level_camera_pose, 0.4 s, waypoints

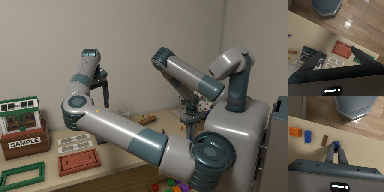R 271 741 1215, 0 100 0, -88 0 -47, 14. L -241 437 989, 0 100 0, -56 0 -83, 128. Base. Camera 1561, -1 35 94, 100 2 0
R568685554500600500412500453014 L440609497500600500444500417128 B500500500

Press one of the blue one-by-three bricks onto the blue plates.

R570676556500600500411500454000
